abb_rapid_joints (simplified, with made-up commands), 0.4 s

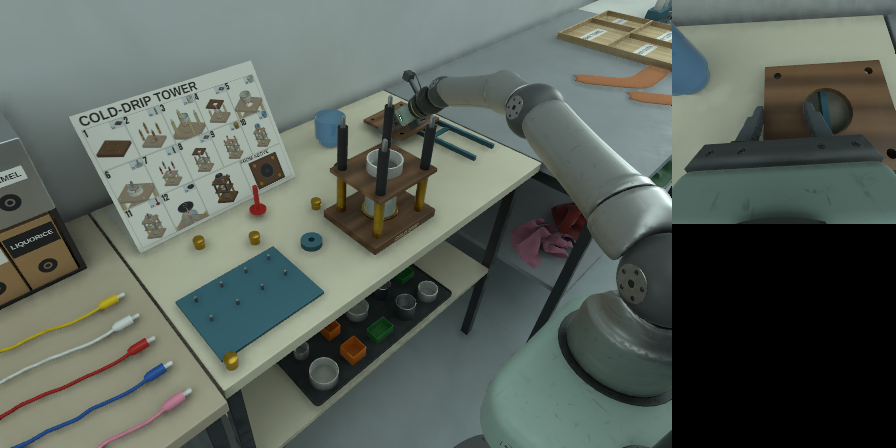R joints 34 80 16 36 25 31 -59, 827 -340 26, 71 6 -70, 9 -100 0, 57. Torso joints 519. Base. Camera 30 561 690, 57 -49 -66, -65 -76 1
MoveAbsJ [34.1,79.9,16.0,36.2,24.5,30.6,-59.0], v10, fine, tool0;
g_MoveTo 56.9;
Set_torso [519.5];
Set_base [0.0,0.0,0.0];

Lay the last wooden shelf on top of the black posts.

MoveAbsJ [34.3,78.5,15.8,37.4,24.5,30.8,-58.6], v20, fine, tool0;
g_MoveTo 46.6;
